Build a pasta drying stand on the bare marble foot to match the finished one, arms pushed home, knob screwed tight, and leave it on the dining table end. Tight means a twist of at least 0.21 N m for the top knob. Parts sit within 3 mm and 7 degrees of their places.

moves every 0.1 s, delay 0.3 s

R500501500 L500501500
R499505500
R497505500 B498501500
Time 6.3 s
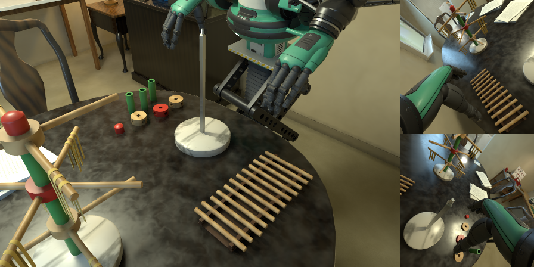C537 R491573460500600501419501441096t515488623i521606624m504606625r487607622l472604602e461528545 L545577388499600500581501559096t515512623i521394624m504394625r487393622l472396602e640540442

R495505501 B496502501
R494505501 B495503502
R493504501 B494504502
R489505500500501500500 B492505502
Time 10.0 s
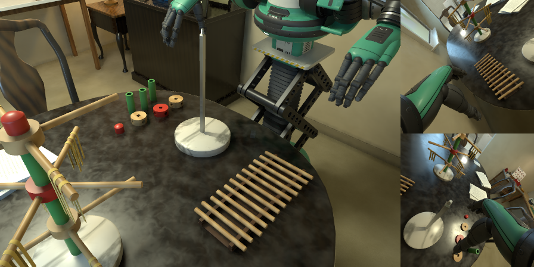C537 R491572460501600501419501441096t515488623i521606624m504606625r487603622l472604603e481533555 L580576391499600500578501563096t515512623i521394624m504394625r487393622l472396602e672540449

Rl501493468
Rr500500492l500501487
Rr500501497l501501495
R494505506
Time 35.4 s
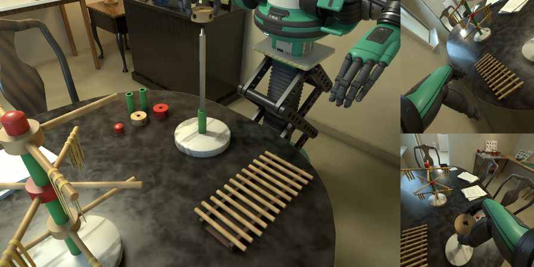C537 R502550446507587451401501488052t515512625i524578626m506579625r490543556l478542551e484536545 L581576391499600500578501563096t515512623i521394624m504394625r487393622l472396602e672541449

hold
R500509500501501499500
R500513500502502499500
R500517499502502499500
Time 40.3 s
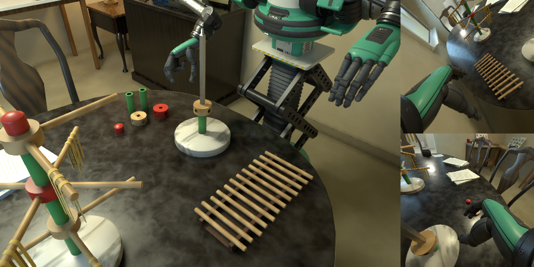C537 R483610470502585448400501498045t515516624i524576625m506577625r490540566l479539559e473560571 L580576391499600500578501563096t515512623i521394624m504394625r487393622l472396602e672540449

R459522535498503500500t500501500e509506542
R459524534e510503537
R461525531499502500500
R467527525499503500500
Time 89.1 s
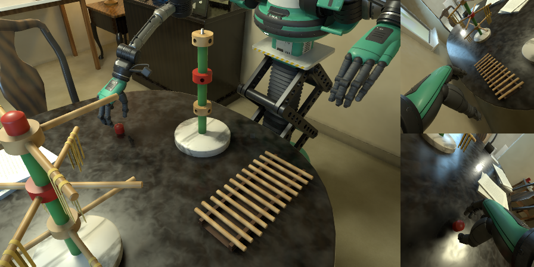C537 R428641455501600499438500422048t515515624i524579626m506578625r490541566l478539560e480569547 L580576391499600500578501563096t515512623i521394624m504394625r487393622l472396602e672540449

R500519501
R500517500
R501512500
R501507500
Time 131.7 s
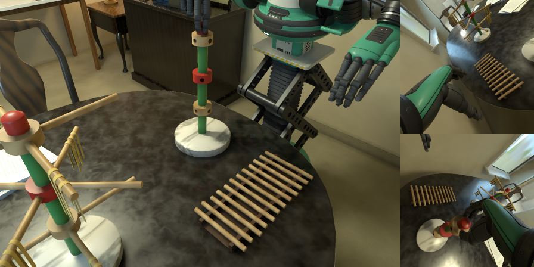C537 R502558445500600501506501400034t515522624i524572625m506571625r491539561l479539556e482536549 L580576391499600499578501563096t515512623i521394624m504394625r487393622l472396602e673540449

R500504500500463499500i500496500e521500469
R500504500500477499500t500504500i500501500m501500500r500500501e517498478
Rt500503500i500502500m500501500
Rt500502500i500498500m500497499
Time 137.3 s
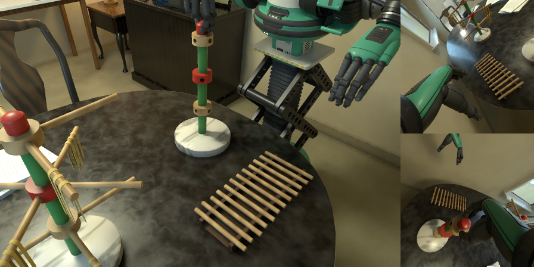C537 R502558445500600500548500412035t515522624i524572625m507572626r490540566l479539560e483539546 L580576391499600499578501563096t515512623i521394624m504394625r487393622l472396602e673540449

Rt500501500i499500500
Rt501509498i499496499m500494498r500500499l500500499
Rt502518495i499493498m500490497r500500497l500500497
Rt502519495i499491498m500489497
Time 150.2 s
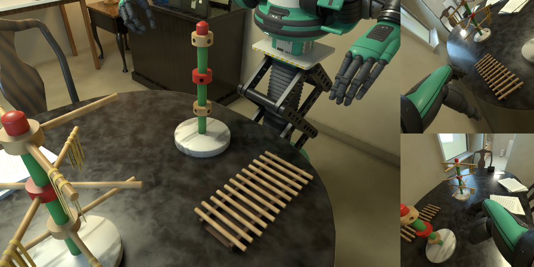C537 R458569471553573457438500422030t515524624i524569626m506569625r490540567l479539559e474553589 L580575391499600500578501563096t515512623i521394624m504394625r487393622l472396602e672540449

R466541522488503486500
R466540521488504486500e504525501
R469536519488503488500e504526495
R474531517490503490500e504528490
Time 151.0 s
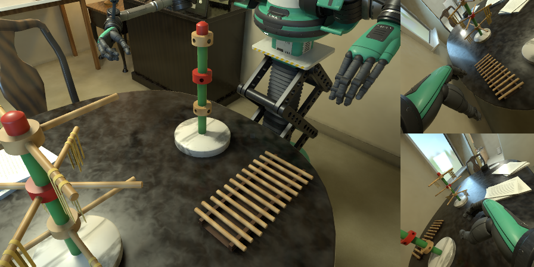C537 R431595487568532434431500428030t515524624i524569626m506569625r490540567l479539559e477577594 L580575391499600499578501563096t515512623i521394624m504394625r487393622l472396602e672540449

hold
hold
hold
hold
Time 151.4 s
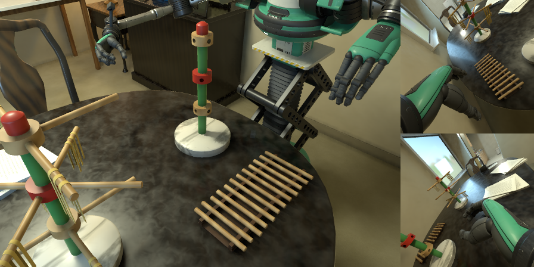C537 R428599489569525432430500429030t515524624i524569626m506569625r490540567l479539559e478584590 L580575391499600500578501563096t515512623i521394624m504394625r487393622l472396602e672540449

hold
Lr500502501
Li501500500m501500500r500525500l501510505
Li502500500m502500500r501555484l504540505
Li502500500r502558458l507562483
Lr502536448l506550456
Lr501511463l503522457
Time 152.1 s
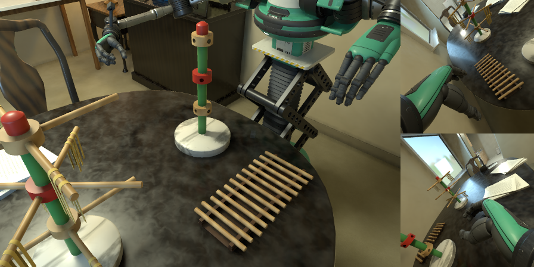C537 R428599489569525432430500429030t515524624i524569626m506569625r490540567l479539559e478584590 L580575391499600500578501563096t515512623i521394624m504394625r487401623l472398604e672540449

Lr501501485l500502475
Lr501500496l500500494
L500505500l501500498
L500508499500499500500r500500499l501500498
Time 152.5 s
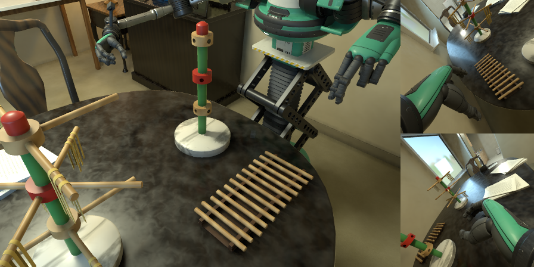C537 R428599489569525432430500429030t515524624i524569626m506569625r490540567l479539559e478584590 L580575391499600500578501563096t515512623i523394624m506394625r490460571l479462569e672540449

L500515497499497499500e500504498
L500524495499495498500e500506497
L499533494498493498500l500499499e499508496
L498541493497492498500e498511494
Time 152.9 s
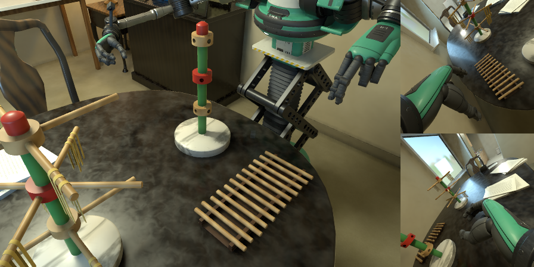C537 R428599489569525432430500429030t515524624i524569626m506569625r490540567l479539559e478583590 L580575391499600499577501563096t515512623i523394624m506394625r490460567l479462561e672540449

L495545494496492499500e498514493
L492547498494492500500e496513492
L488549503493493501500e495515491
L483547508493496503500e495516491
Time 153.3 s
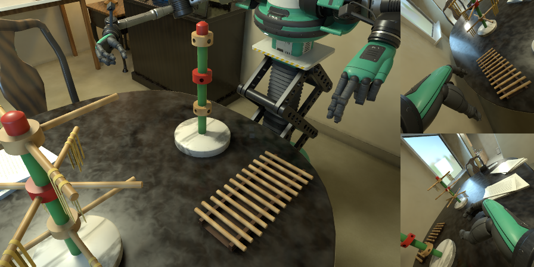C537 R428599489569525432430500429030t515524624i524569626m506569625r490540567l479539559e478584590 L580587388502600497571500570096t515512623i523394624m506394625r490460566l479461559e672544447

L479544514494499505500e494516491
L477539519494501507500e494514492
L476534523495503508500e495511493
L476529526496504508500e493510492
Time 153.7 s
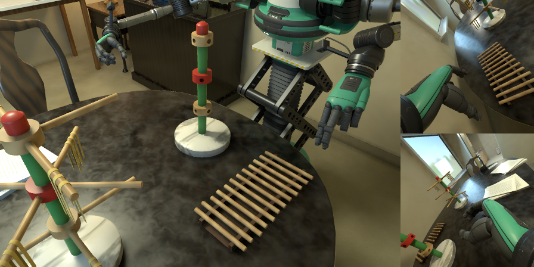C537 R428599489569525432430500429030t515524624i524569626m506569625r490540567l479539559e478584590 L575605388502599489564508576096t515512623i523394624m506394625r490460566l479461559e670550443

L478524526497505508500e495510494
L482518524498505507500e497507496
L486515520499504505500e495505495
L491511513500503504500e497503497
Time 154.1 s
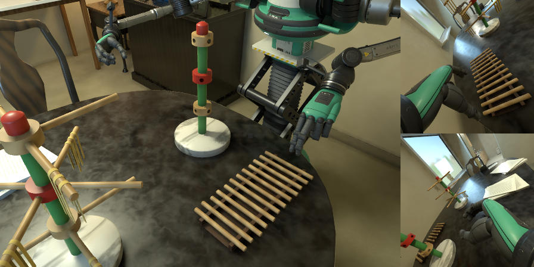C537 R428599489569525432430500429030t515524624i524569626m506569625r490540567l479539559e478583590 L565618397491598482565519573096t515512623i523394624m506394625r490460566l479461559e667555440

L497507506
L500506502
hold
hold
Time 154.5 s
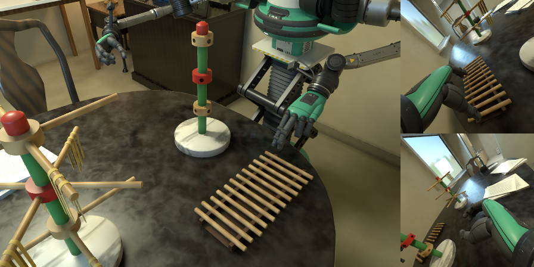C537 R428599489569525432430500429030t515524624i524569626m506569625r490540567l479539559e478583590 L558622405482596481568526569096t515512623i523394624m506394625r490460566l479461559e666558438

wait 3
L500506500
L500508500
L500508500
hold
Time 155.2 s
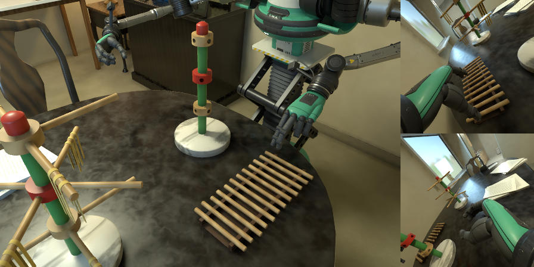C537 R428599489569525432430500429030t515524624i524569626m506569625r490540567l479539559e478583590 L558623406481596481568527569096t515512623i523394624m506394625r490460566l479461559e666558438

hold
L503514503t500499500i500505501m500502500
L507524507t500493501i500510501m500507500
L510535511t500488501i500514501m500512500
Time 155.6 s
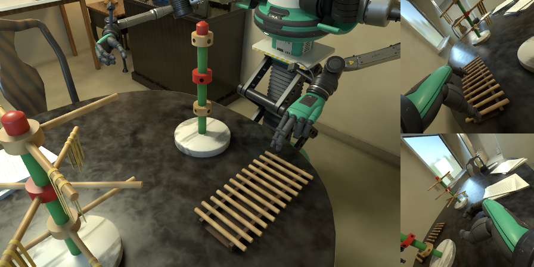C537 R428599489569525432430500429030t515524624i524569626m506569625r490540567l479539559e478583590 L558624406481596481568527569096t515512623i523394624m506394625r490460566l479461559e665558438

L511539512t500486501i501512500m500512500
L510535511t500488500i501511500m500512500
L508527508t500489500i500511500m500512500
L504517504t500487500i500512500m500512500
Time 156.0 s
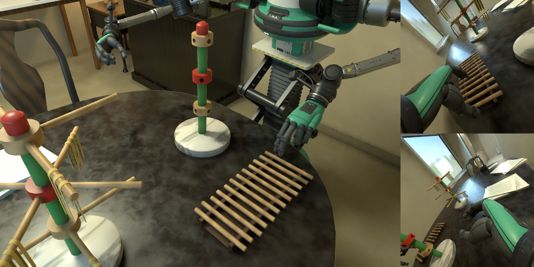C537 R428599489569525432430500429030t515524624i524569626m506569625r490540567l479539559e478583590 L561633409481596481568526568082t515503624i523407626m506403625r490460566l479461559e665558438

L501509501t500488500i500512500m500512500
Lt500489500i500512500m500512500
Lt500491500i500513500m500512500
Lt500491500i500506500m500512500
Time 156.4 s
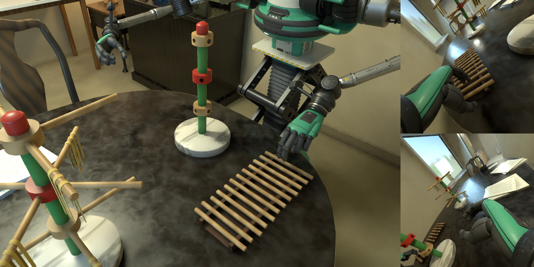C537 R428599489569525432430500429030t515524624i524569626m506569625r490540567l479539559e478583590 L563641412481596481568527568052t515487625i524422626m506419625r490460566l479461559e664560436

Lt500490500i500506500m500505500
Lt500496500m500505500
Lt500496500
Lt500495499i499503499m500503499
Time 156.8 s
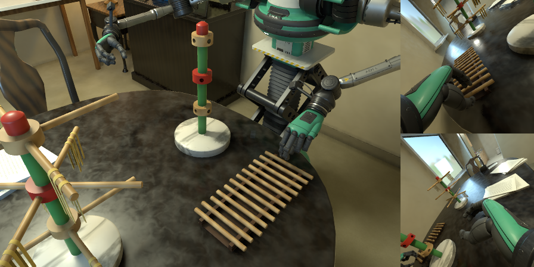C537 R428599489569525432430500429030t515524624i524569626m506569625r490540567l479539559e478583590 L563641412481596481568526568026t515475625i524435626m506434625r490460566l479461559e664560436

L500509499t500498500i500500499m501501500
L499516497500500499500t500499500i500499500
L498521497
L497522497m500501500
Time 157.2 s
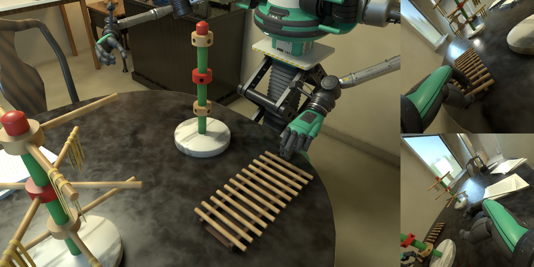C537 R428599489569525432430500429030t515524624i524569626m506569625r490540567l479539559e478583590 L563641412481596481568527568016t515469624i523439625m506437625r490460566l479461559e664560436

L497517497t500495500i500505500m500506500
L497510497
Lt500495500i500506500m500506500
Lt500499500i500506500m500500499
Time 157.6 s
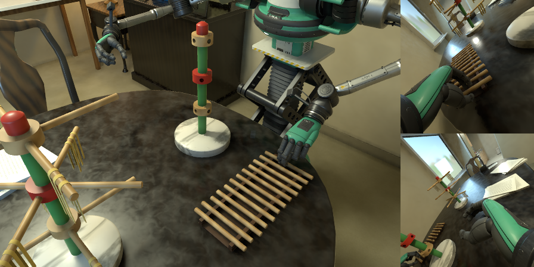C537 R428599489569525432430500429030t515524624i524569626m506569625r490540567l479539559e478583590 L562648410482597481568526568016t515469624i524437626m507438625r490460566l479461559e660562434

L500505500t500497499i500502499m499502499
Lt500492497i499503498m499504498r500500498l500500499
Lt501488496i498504498m499507498r500500497l500500497
Lt501487496i499505498r500500497
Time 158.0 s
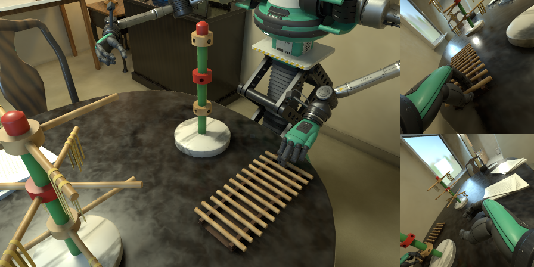C537 R428599489569525432430500429030t515524624i524569626m506569625r490540567l479539559e478583590 L562648410482597481568526568009t515466625i524443626m507441626r490460566l479461559e659562433

Lt501489496i499506498m500506497r500500497l501500497
L500500500t501489497r500500497
L499492500r500500497l501499498
L493487504r500500497l500500498
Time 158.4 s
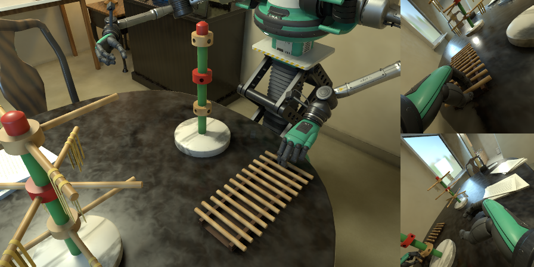C537 R428599489569525432430500429030t515524624i524569626m506569625r490540567l479539559e478583590 L562649410482597481568526568007t515464624i524442625m506443626r490460563l479461557e659562433

L484488510500501500500
L474492518r500499497l500500498
R500505500 L465493525499501500500
L461493531499501500500
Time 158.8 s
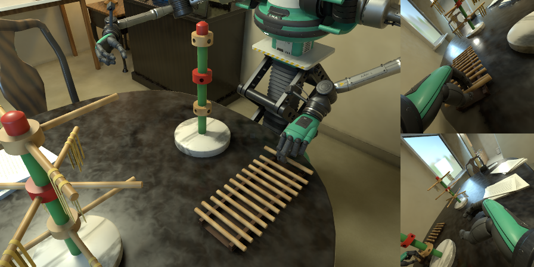C537 R428599489569525432430500429030t515524624i524569626m506569625r490540567l479539559e478583590 L560643411482597481568526568007t515465624i524443625m506443625r490460559l479460554e660561434

L461494535r499499499l500499499e459512480
L463495537500501500500e455511482
L464496539e451511484
L466497542500501500500r500499499l500499499e448513488
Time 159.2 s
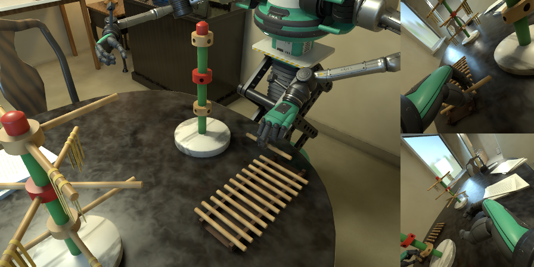C537 R428599489569525432430500429030t515524624i524569626m506569625r490540567l479539559e478583590 L545638422482596481569526567007t515465624i524443625m506443625r491459557l479460552e650565427

L467497542e446514492
L468497543500501501500e445513497
L469497543
L469497543
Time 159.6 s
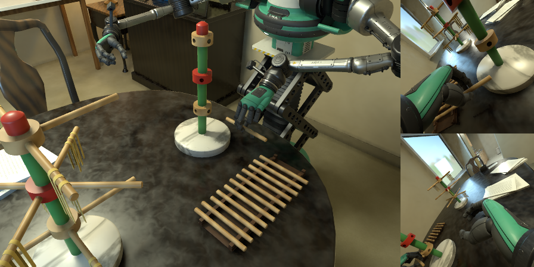C537 R428599489569525432430500429030t515524624i524569626m506569625r490540567l479539559e478584590 L530635439481596481570527566007t515465624i524443625m506443625r490458556l478458551e630570421

L468497543499501500500e443512512
L465496541e443509516
L462495537e447506520
L459494531500501500500e452504522
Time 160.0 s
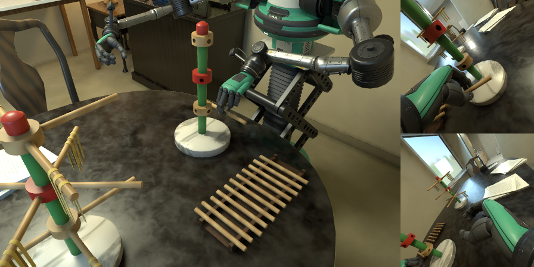C537 R428599489569525432430500429030t515524624i524569626m506569625r490540567l479539559e478584590 L517631457480596482570527566007t515465624i524443625m506443625r490458556l478458551e606576421

L455492525e457500523
L454493515e464498521
L455492504e473495517
L462495495500501501500e483494511
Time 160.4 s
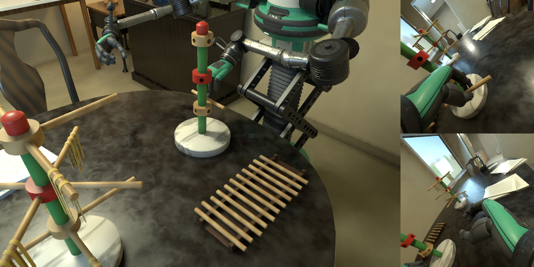C537 R428599489569525432430500429030t515524624i524569626m506569625r490540567l479539559e478583590 L500627472480596481571527565007t515465624i524443625m506443625r490458556l478458551e584579429

L472497489e491494505
L481499487
L487501488
L493503492
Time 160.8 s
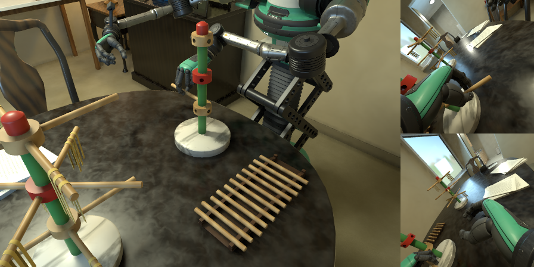C537 R428599489569525432430500429030t515524624i524569626m506569625r490540567l479539559e478583590 L484623475481596481571527565007t515465624i524443625m506443625r490458556l478458551e571578437

hold
hold
hold
L502505498
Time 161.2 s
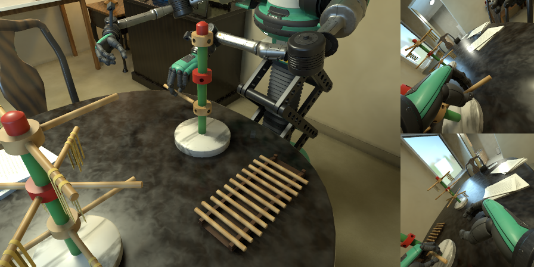C537 R428599489569525432430500429030t515524624i524569626m506569625r490540567l479539559e478583590 L478621470480596481571527565007t515465624i524443625m506443625r490458556l478458551e570576437

L504505496
L504504495499500499500
L504504495
L504505496500500500500
L504505497
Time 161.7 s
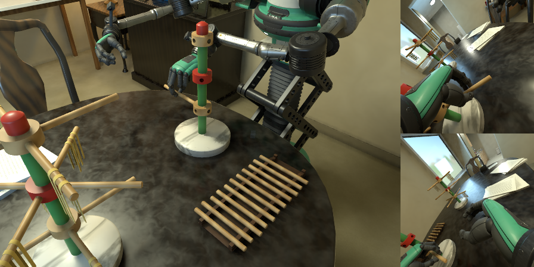C537 R428599489569525432430500429030t515524624i524569626m506569625r490540567l479539559e478583590 L479622469480596481571528564007t515465624i524443625m506443625r490458556l478458551e571577437

hold
hold
hold
hold
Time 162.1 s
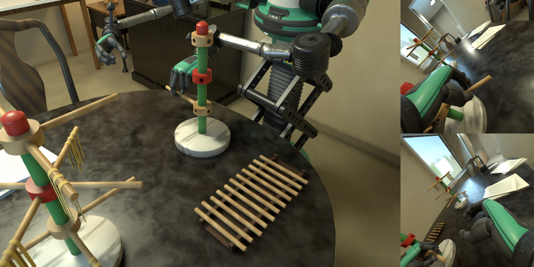C537 R428599489569525432430500429030t515524624i524569626m506569625r490540567l479539559e478583590 L480622467480596481571528564007t515465624i524443625m506443625r490458556l478458551e572576435

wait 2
L502505497
L504505494
L505504493500499499500
L505504494m500505498r500499500
L504505495
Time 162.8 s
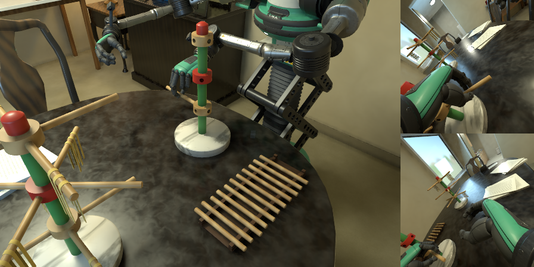C537 R428599489569525432430500429030t515524624i524569626m506569625r490540567l479539559e478583590 L480622467480596481571528564007t515465624i524443625m506443625r490458556l478458551e573576435

L504505497
hold
hold
L501505498
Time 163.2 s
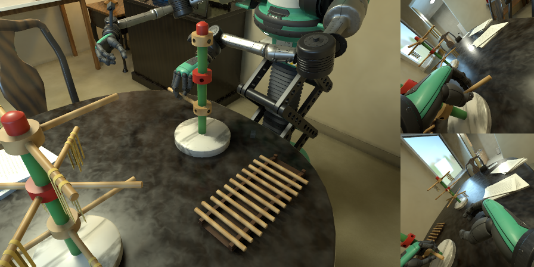C537 R428599489569525432430500429030t515524624i524569626m506569625r490540567l479539559e478583590 L482622464481596481571527565007t515465624i524443625m507443625r490457556l478458551e575576433

hold
Lt500492497i499505498m499504498
L501504499t500497499i500502499m500501499
Lt500501500i500499500m500499500
Lt500501500i500498500m500499500
Lt500502500i500498500m500498500
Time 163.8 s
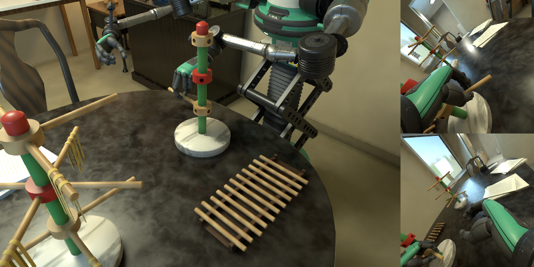C537 R428599489569525432430500429030t515524624i524569626m506569625r490540567l479539559e478583590 L483621464481596481571527565007t516465624i524443625m507443625r490457556l478458551e576576433

Lt500502500i500497500m500497500
Lt500505500i500494500m500494500r500501501l500501501
Lt499506500i500493500m500492500r500500503
Lt499505500m500494500r500501504l501502505
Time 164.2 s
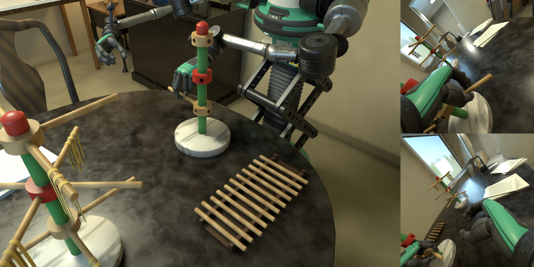C537 R428599489569525432430500429030t515524624i524569626m506569625r490540567l479539559e478583590 L483621464481596481571527565011t516467624i524441625m507441625r490457556l478458551e576576433

Lr500503505l501501504
L500504501m499500500r500502506l501502504
Ll501502503
Lr500499503l500501503
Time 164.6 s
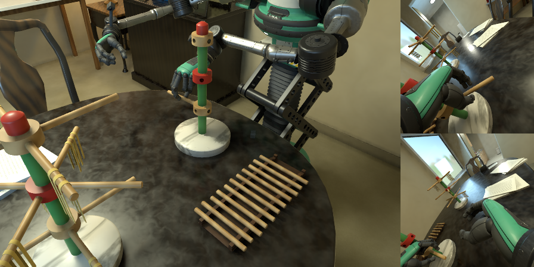C537 R428599489569525432430500429030t515524624i524569626m506569625r490540567l479539559e478583590 L483621464481596481571527565024t515472624i524434625m507433625r490457559l478460553e576576433

Lr500500502
hold
L501501501l500499501e500495499
L503494503e499492498
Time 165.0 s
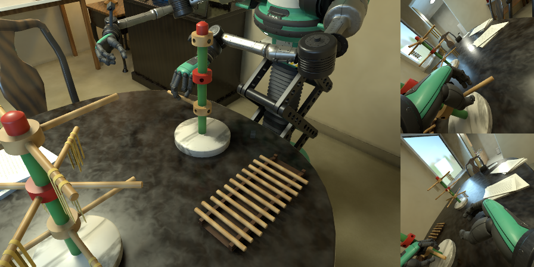C537 R428599489569525432430500429030t515524624i524569626m506569625r490540567l479539559e478583590 L483621464481596481571527565025t515473624i524433625m506433625r490459565l479462558e575576433

L504487505t500495500i500505500m500505500
L506485506t500495499i499502499m500502499
L511488511t500498500i500501500m500502500
L518496517t500499500i500501500m500501500
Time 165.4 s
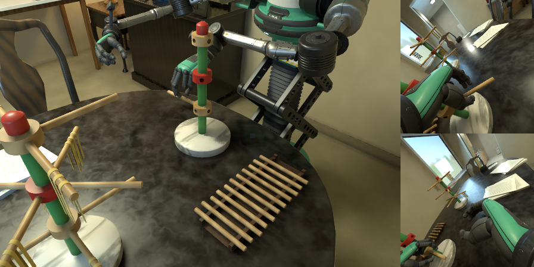C537 R428599489569525432430500429030t515524624i524569626m506569625r490540567l479539559e478583590 L484618465481596481571527565025t515473624i524433625m506433625r490460566l478461559e575574433

L528507518501499500500t500496499i500503500m500503499r500500499l501500499
L537516511t500501500i499500500m501500500r499500500l501500500e514505492
L542521497t500497500i500501500m500502500e526504486
L543524482t500501501m500500501r500500501l500500501e538504482
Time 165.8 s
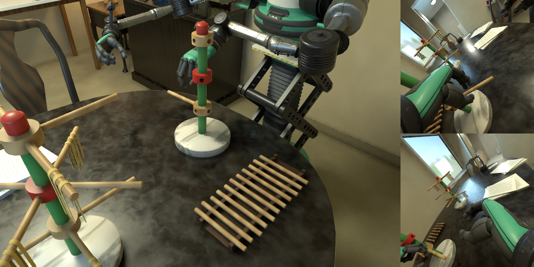C537 R428599489569525432430500429030t515524624i524569626m506569625r490540567l479539559e478584590 L489613470481596481571527565018t515469624i524436625m506436625r490460566l478461559e575573432

L540525470t500497500m500501500r501500500e547502481
L536524464500499499500t500501500e551499482
L533522461e554496485
L531522459e556494489
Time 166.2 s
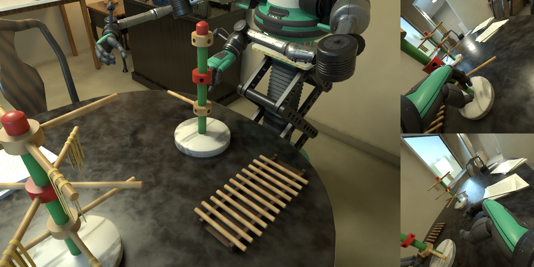C537 R428599489569525432430500429030t515524624i524569626m506569625r490540567l479539559e478583590 L506620467481596481570527566015t515468624i524438625m506438625r490460566l479461560e586575427

L531521458501499500500r499500500e557492493
L531520458e556491498
L531519458e554491503
L531519458e553488506
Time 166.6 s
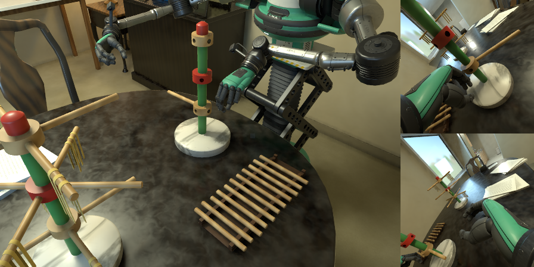C537 R428599489569525432430500429030t515524624i524569626m506569625r490540567l479539559e478583590 L520627450481596481570527566015t515468624i524438625m507438625r491460566l479461560e608574421

L533519459500499500500
L534518460
L536517462500499500500
L537517464
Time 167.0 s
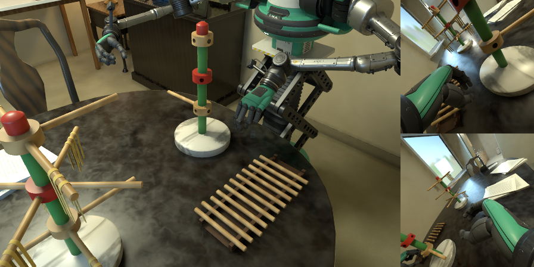C537 R428599489569525432430500429030t515524624i524569626m506569625r490540567l479539559e478583590 L532633434481596481570526567015t515468624i524438625m507438625r490460566l479461560e632570421

L535515468500499500500
L530513473
L523510479
L517508485
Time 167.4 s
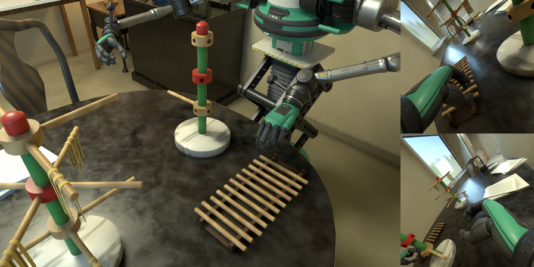C537 R428599489569525432430500429030t515524624i524569626m506569625r490540567l479539559e478583590 L549639416482597481569526568015t515468624i524438625m507438625r490460566l479461560e650565427

L511507490501499500500
hold
L500505499500500500500
hold
